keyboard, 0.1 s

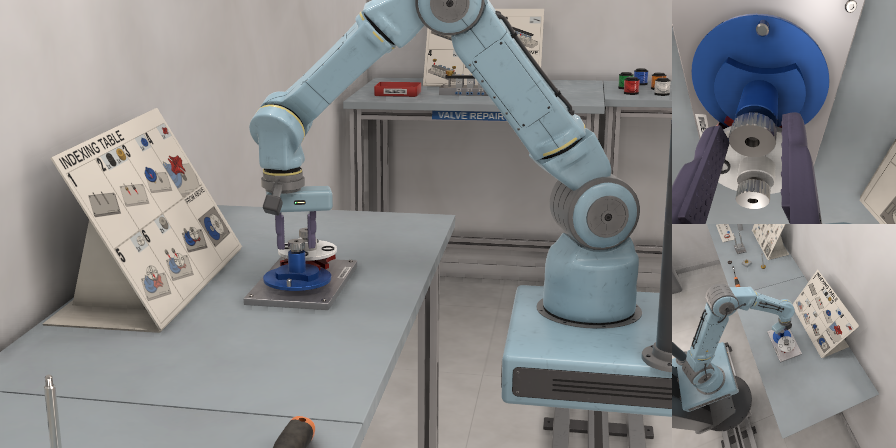R -94 499 1630, -1 100 -1, -100 -1 -9, 38. Base. Camera 1387, -1 28 96, 100 2 0

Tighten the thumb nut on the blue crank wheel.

> d2 s3 q12
